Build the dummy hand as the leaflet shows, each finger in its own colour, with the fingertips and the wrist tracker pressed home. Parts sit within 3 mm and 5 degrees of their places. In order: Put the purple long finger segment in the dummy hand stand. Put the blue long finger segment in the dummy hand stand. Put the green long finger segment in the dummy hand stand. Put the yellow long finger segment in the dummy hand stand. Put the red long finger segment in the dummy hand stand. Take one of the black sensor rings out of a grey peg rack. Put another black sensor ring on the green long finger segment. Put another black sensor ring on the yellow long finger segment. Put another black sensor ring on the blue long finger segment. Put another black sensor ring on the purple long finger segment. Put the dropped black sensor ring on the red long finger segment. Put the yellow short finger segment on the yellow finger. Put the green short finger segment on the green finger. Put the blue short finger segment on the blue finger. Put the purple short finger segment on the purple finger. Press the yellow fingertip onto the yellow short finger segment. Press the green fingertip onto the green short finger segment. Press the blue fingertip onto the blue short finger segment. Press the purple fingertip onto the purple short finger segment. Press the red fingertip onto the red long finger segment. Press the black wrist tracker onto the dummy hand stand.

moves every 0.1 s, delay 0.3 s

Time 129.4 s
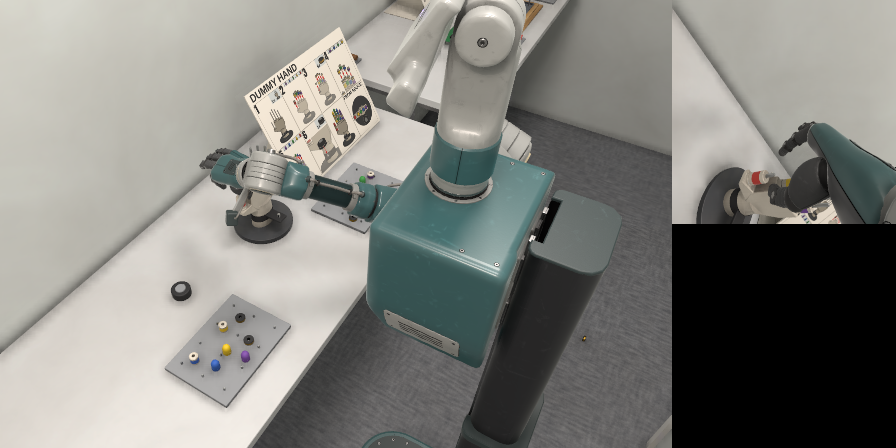C546 R444716486504588547413480545073t515521625i521579628m504640614r484634608l465618592e542708458

R505513462487505502500t500499500
R505514464487505502500t500499500i500502500
R505514464487504502500t500499500e504507486
R505515463487504502500t500499500i500502500e506504493
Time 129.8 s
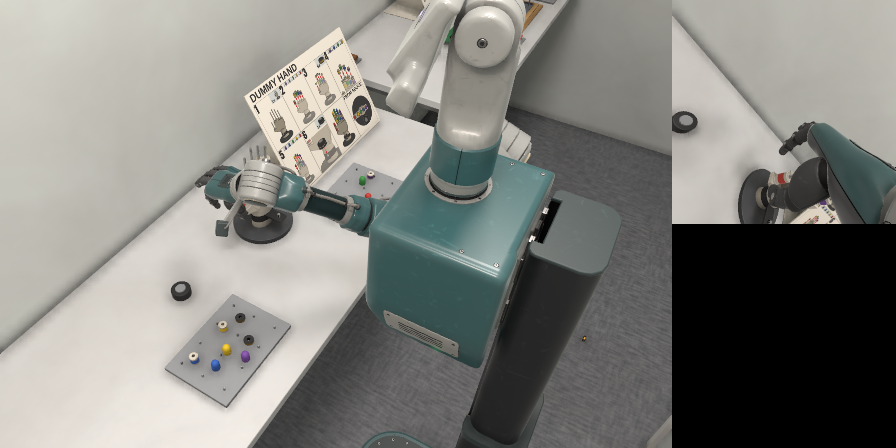C546 R444718470504594533416485552075t515520625i521581628m504640614r484634608l465618592e538711451

R505515464487504502500t500499500e506502496
R505516464488504502500t500499500i500502500e506503496
R504518464490504502500t500499500e507502498
R503520467493503501500i500502500e506501499
